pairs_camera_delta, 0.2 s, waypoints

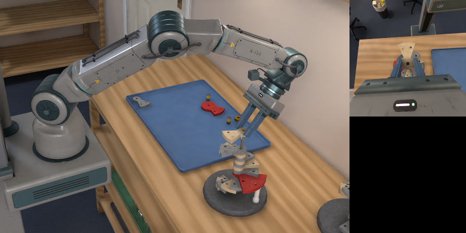R 195 35 1349, -54 81 22, -47 -51 72, 30. Base. Camera 1024, 3 -83 -56

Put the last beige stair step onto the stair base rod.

position x=-1 y=+9 z=+6 grip=-9 | base forward=+0 left=+0 turn_left=+0.0
